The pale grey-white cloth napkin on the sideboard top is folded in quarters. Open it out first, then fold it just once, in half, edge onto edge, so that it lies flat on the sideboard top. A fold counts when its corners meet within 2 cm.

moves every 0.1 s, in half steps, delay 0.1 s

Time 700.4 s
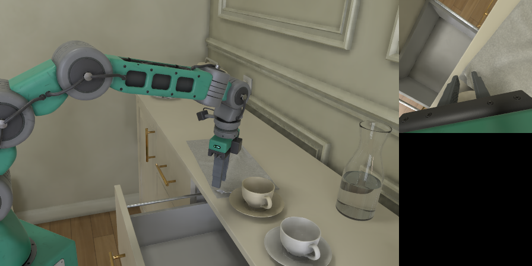C522 R518627469495600504541498591030e444537421

R496498506520534496500
R499498507519534498497
R500498504519532498500
R500498504520532500500
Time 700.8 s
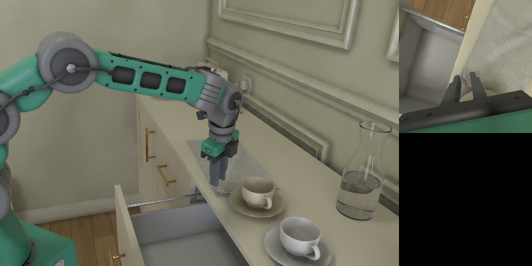C522 R517626471502598519564484576023e439532416

R500498504521532502500
R501496506521532504500
R501498506521532504500
R501500506520530506500
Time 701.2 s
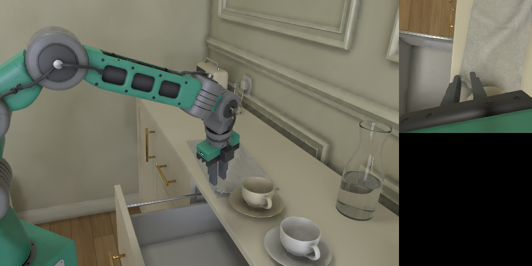C522 R517626472507595532579475557023e436530412

R501498506521530508500
R501500506521530508500
R501500506523530507500
R500500504522528510500
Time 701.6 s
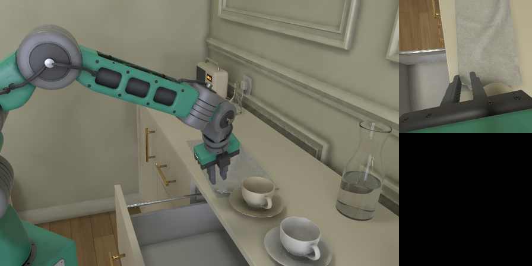C522 R517626473510590542589473537023e435528409

R502502504523528512500
R502502505524528514500
R501502506524528514500
R502504505523526516500
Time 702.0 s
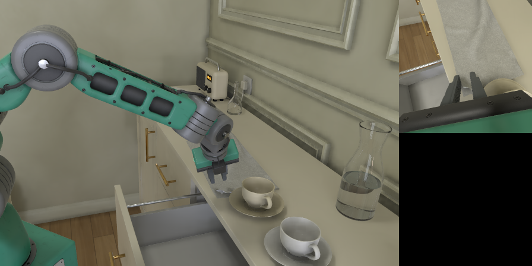C522 R518626474513582555597477511023e435528406

R502504505523524516500
R502506505523524516500
R500504504523524518500
R501504506523524518500
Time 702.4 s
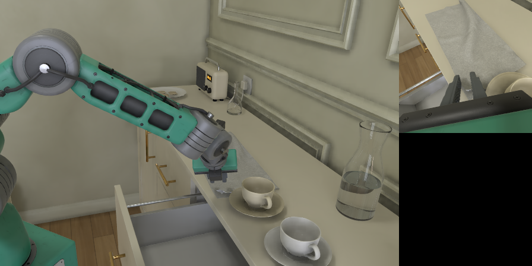C522 R518627475515574565599488490023e436530404

R502504504523522518500
R501502502516514511500
hold
hold
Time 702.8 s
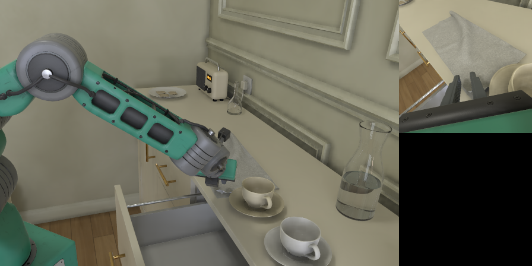C522 R518627476517567572597500477023e438531402

R501500502488490492519
R503498501478480486500
R503496501473476484500
R504498498473476484500
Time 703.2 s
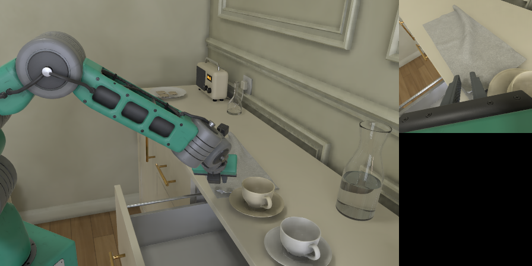C522 R518627476515572567599492486023e438531403

R504498498473474484500
R503500497474474485500
R503500497474474485500
R504498498474472485500
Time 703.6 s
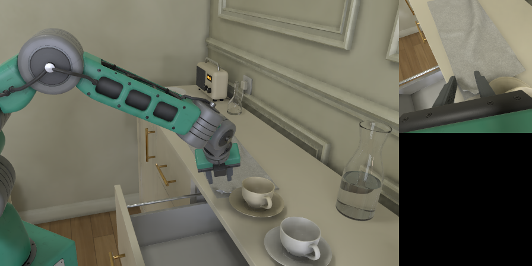C522 R519627475513582555598481506042e437530406

R504500498473472488500
R504502498474470490500
R504502498476470491500
R503500497476470491500
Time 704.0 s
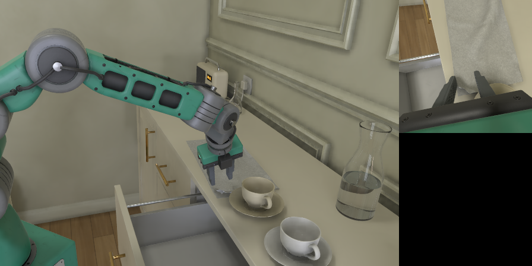C522 R520627475510590542592476531042e437530410

R503502497477470493500
R503502497476468495500
R503504497476468495500
R504504498479468496500
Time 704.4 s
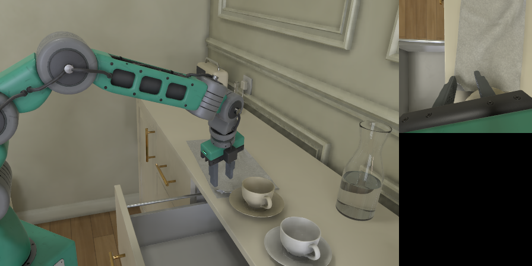C522 R521627474506596528581479554042e440532414

R503504497479468496500
R505504496478466499500
R505506496478466501500
R505508496480466500500
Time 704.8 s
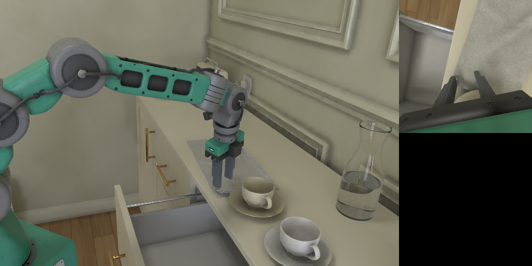C522 R521628474502599514566488574042e442535418

R505510496481466502500
R504510498484468503500
R504508498488478503500
hold
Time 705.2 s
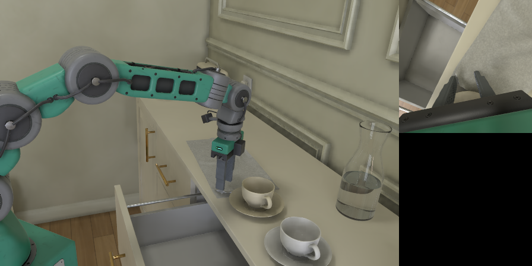C522 R522630473498600502547499588042e446540424

R500498500
hold
hold
R502508504
R505516506
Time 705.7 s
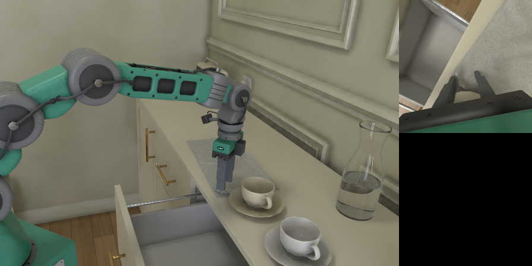C522 R522631473498600501545500589042e446541425

R507518510
R507514510
R505510511
R505510511
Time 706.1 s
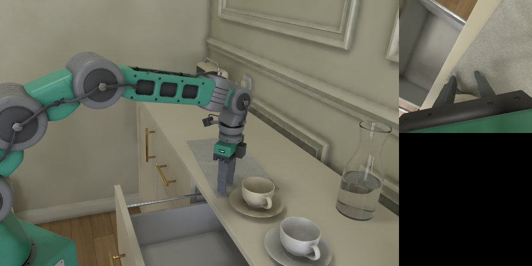C522 R523633475498600501545500589042e448543426

R504510509
R503510507
R502508504
R501506502
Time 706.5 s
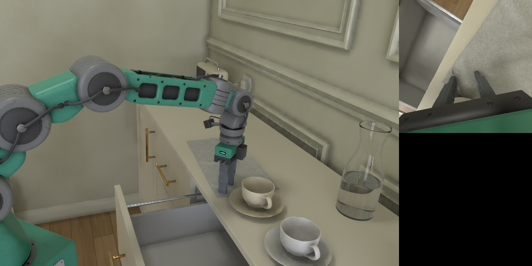C522 R524636476498600501545500589042e449545428

hold
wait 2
R500506500500500500522
R499504498498500501500
R497504493
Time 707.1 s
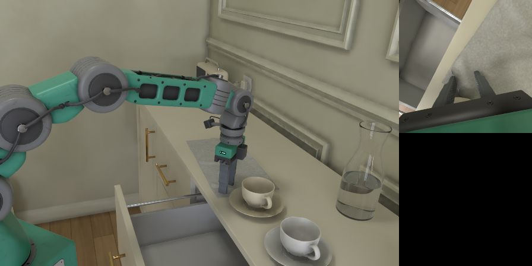C522 R524636476498600500546501589042e449546428

R492504488
R492504486
R492504488
R496504491
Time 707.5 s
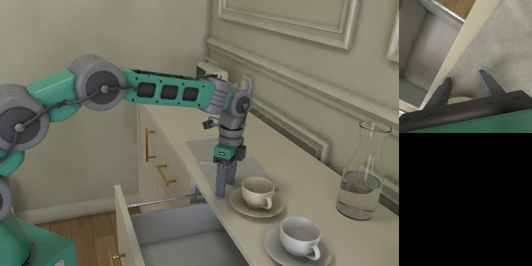C522 R523636475498600500545501589064e448544427

hold
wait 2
R500494500
R501482502500502500497
R499470513500512500500
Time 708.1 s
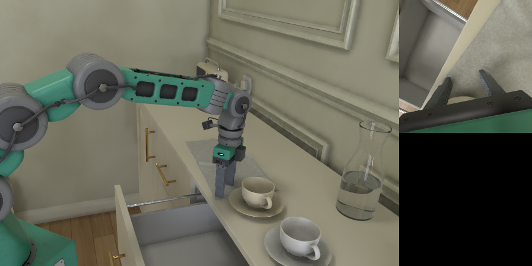C522 R523635474498600500545501589064e448544427

R497466523500522500500
R494474531500528500497
R491482530504528498497
R493488527509526496497
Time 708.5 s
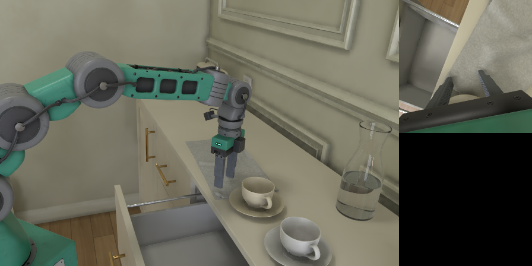C522 R523630477498600500554501584060e447543428

R496492519514520496497
R499494512512512497497
R499498503506504499497
R498500501502500499497
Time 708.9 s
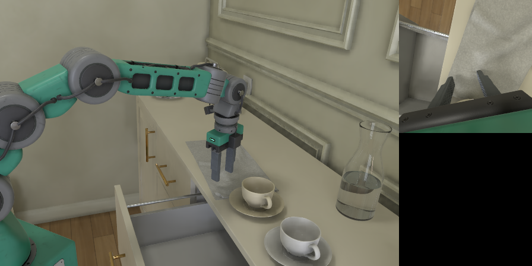C522 R521628482501600507568494573054e445540426

R500502500500500500497
R500500500500500500497
R500500500500500500497
R500500500500500500497
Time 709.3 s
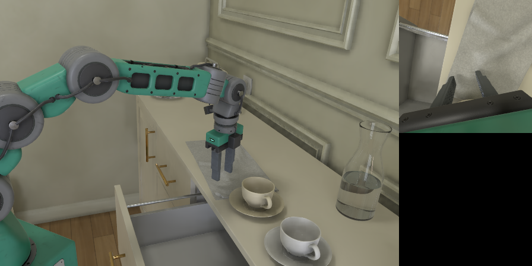C522 R521628482501600508568494573048e445540426

R498500501500500500497
R500500500500500500497
R500500500500500500497
R500500500500500500497
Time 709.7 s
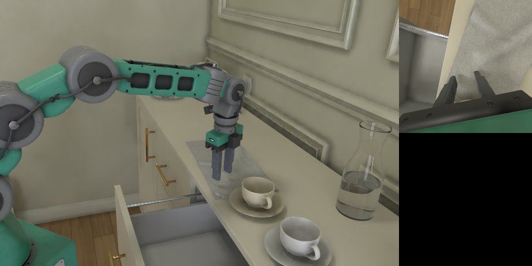C522 R521628482501600508568494573042e445540426

R500500500500500500497
R500500500500500500497
R500500500500500500497
R500500500500500500497
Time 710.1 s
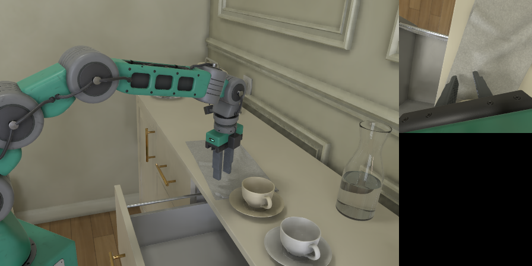C522 R521628482501600508568494573036e445540426

R500498500500500500497
R500500500500500500497
R500500500500500500497
R499500498503504501497
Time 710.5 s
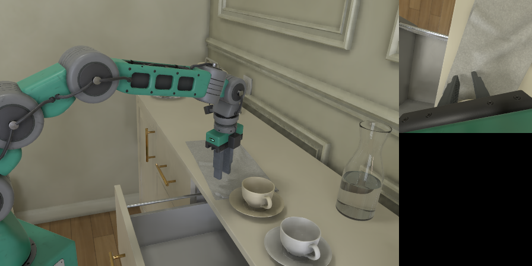C522 R521628482501600508568494573030e445540426

R497498497511516500497
R495496494519528498497
R494496492524534500497
R494496492525532502500
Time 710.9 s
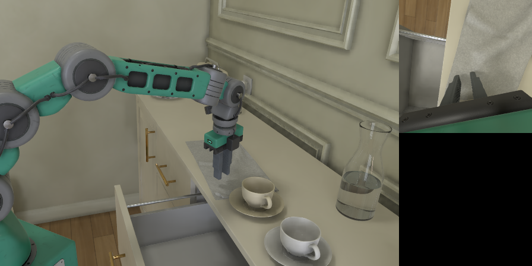C522 R521627481503599514575489565024e443537423

R496498491525532502500
R497496493526532504500
R495498494525532506500
R497498493525530506500
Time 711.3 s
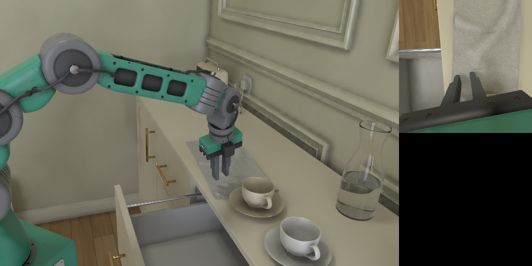C522 R520627480507595530588480543022e440532416

R497498493525530506497
R497498493527528507500
R497500493526528510500
R497500493527528512500
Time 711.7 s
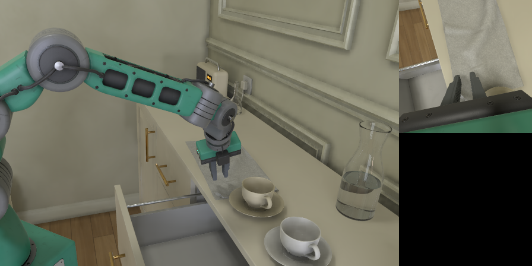C522 R519626479511589545596479519022e437530410

R497500493527526512500
R496504491528526514500
R499502492528526514500
R499502492529524516500
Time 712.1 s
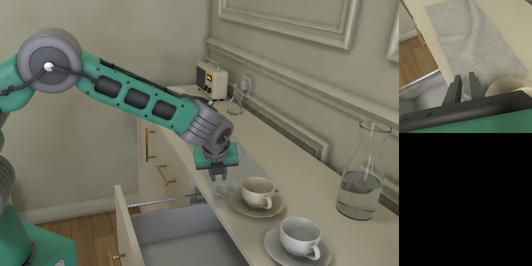C522 R518627477514580559599486496019e436529406

R499504492529522516500
R499506494526518515500
R498502496515510509500
hold
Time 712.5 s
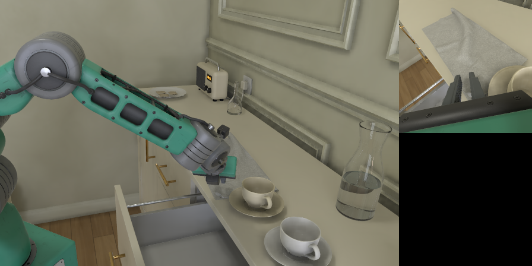C522 R518627475516568571598498479019e438531402

hold
hold
R491490539494504501500
R482480578488506503500
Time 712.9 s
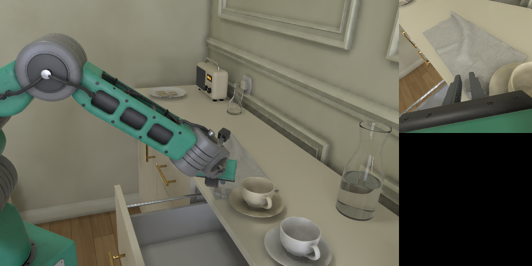C522 R518627476517567572597500477019e438531402

R476478603484508503500
R479488601482508504500
R480492603484508503500
R479494606485508505500
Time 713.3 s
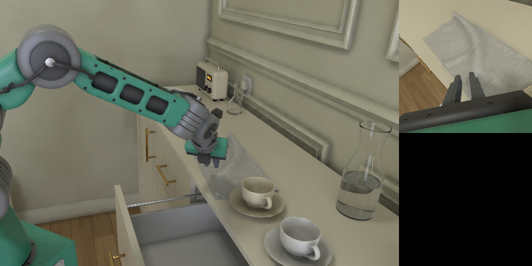C522 R514624496518575563596500472019e434529410

R481496605485508505500
R483498604485508505500
R485500603486508504500
R485502603488508503500
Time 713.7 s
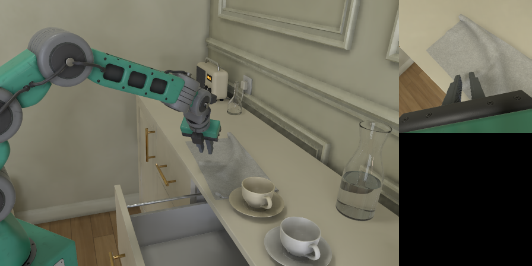C522 R510623517518583553594500467019e434531422

R485504603488508503500
R485508605487508506500
R489512603489508505500
R490514601489508505500
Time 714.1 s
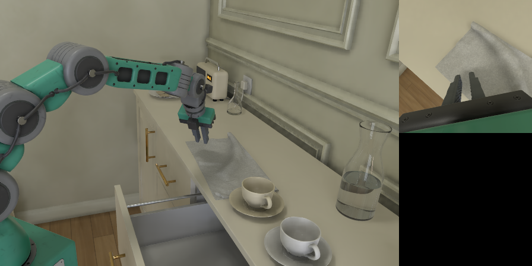C522 R507625538518588544592500462019e437540437

R489520593488508503500
R490524581490508502500e514612575
R493522549
R497510519500502500500
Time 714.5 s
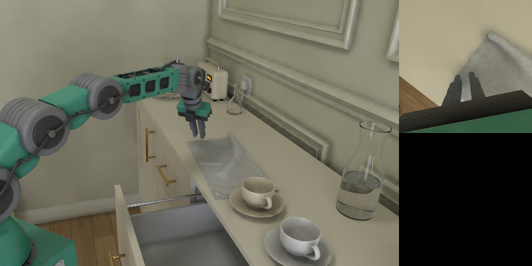C522 R505629556518592536590500457019e440560454

hold
hold
hold
hold
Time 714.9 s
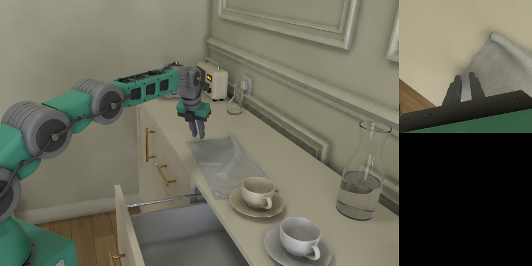C522 R505629557518591536590500456019e440564456

R497514499
R495530498
R496532500
R500522500
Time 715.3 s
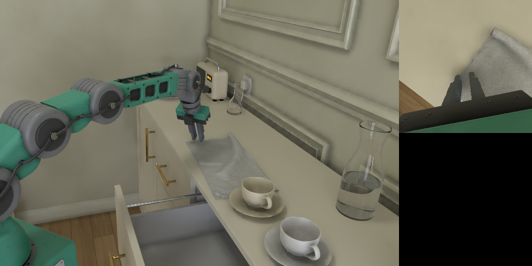C522 R504633557518591536590500456019e440564455

R500512500
hold
hold
R500504500500500500497
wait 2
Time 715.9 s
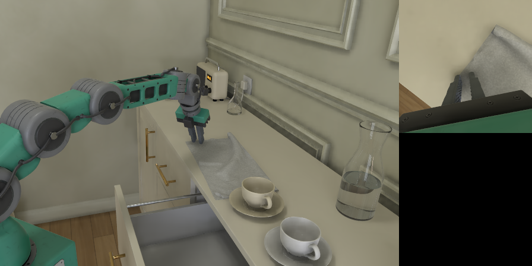C522 R504635557518591537590500456019e440564455

R499504498498500501509
R499504498498500501497
hold
hold
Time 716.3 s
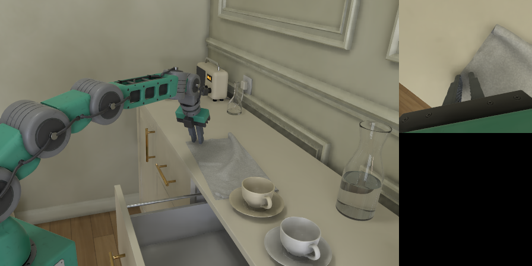C522 R504635557518591536590500456018e440564456

R500504500
hold
R500504500500500500497
hold
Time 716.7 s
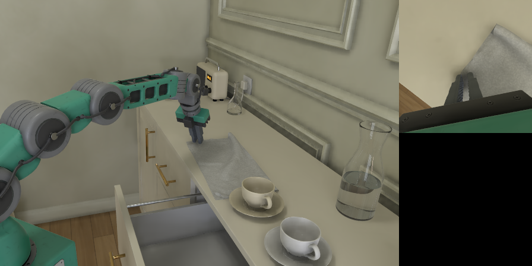C522 R504635557518591536590500456013e440564456

R500504500500500500497
hold
R499504498500500500497
hold
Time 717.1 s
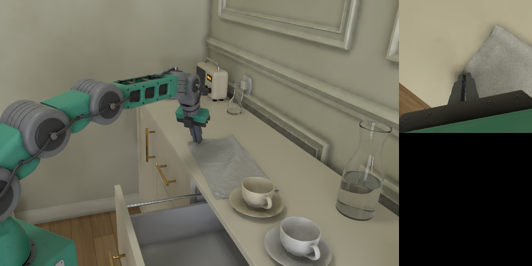C522 R504635557518591537590500456001e440564456

hold
R500502500
R500494500
R497486499
R498484501
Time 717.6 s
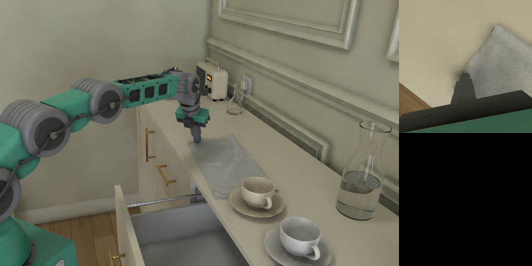C522 R504634557518591537590500456000e440563455

hold
R500500500
hold
hold
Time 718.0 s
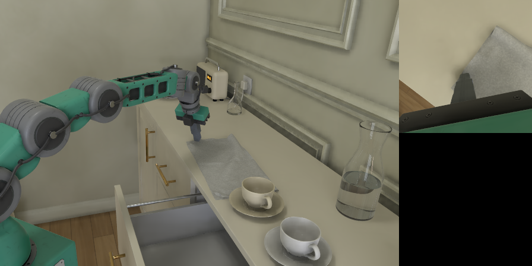C522 R504633557518591537590500456000e440563455

R500498500502516499524
R499494498505530498500
R497492499508538494500
R497494499508538494500
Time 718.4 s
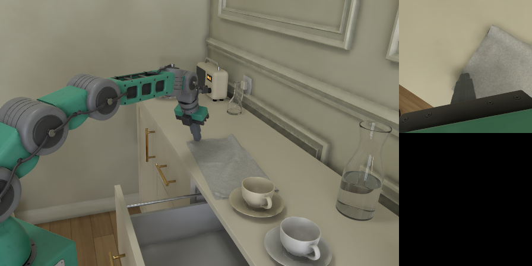C522 R504632557522591536585500447000e438560455

R498498496506538495500
R498500496504538494500
R496502495504538494500
R495504498504540494500
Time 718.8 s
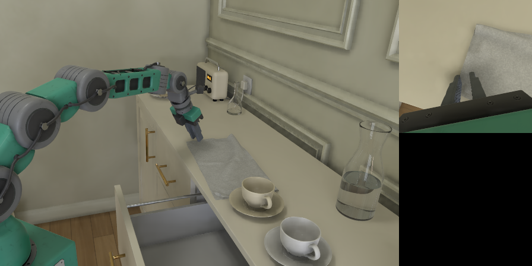C522 R504631556535588533568500427024e431556456

R496506495504540494500
R495508498504536494500
R495514498502524495500
R497516499
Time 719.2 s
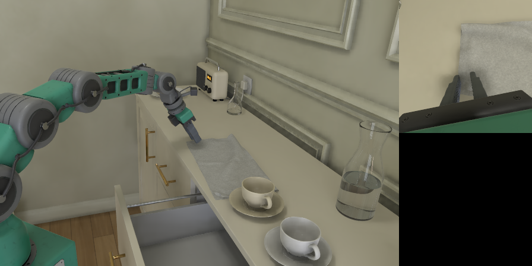C522 R503633556546585524546501411024e426560461

Re500520504
R502506499
hold
R502506499498500501497
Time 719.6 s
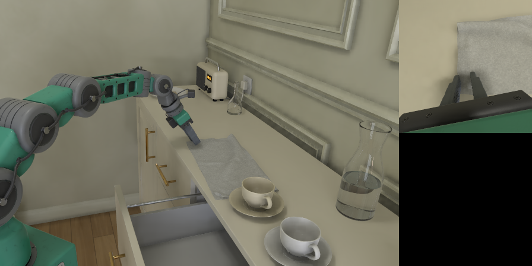C522 R502634556548584523542501409024e425563462

hold
hold
R499506498498498501509
hold
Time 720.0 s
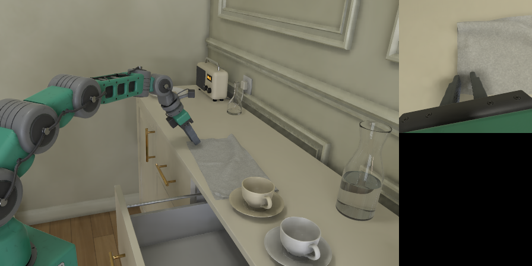C522 R502634556548585523542500409024e425563462

R501506497498500501497
hold
hold
R500506500
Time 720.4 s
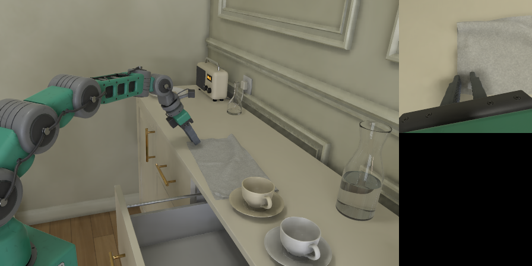C522 R502634555548585522542500409019e425563462

R500506500500500500497
hold
R501506497498498501497
R502506499498498501500
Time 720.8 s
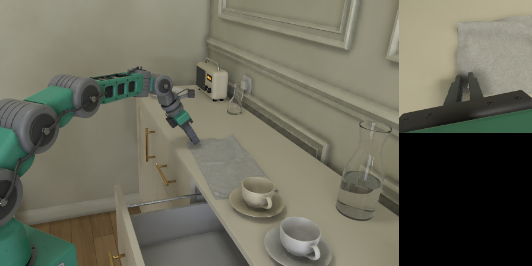C522 R502634556548585523542500409015e425563462

R501506497498500501497
hold
R499506498500500500497
hold
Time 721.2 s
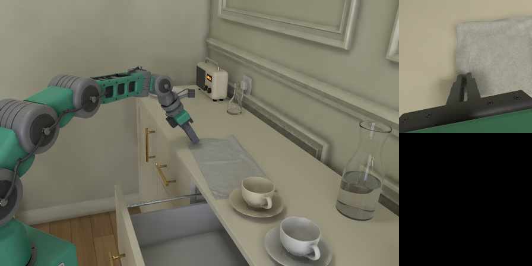C522 R502634556548585522542500409009e425563462

hold
R500504500
R497500499
R495494498
R489492496
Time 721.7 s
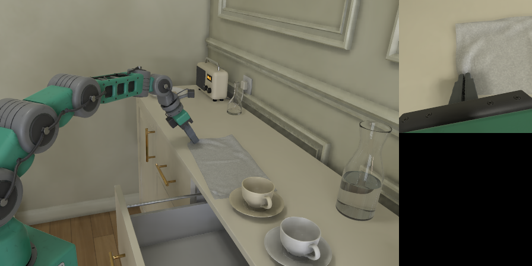C522 R502634556548584523542500409003e425563462

R485494496
hold
R496500500
hold
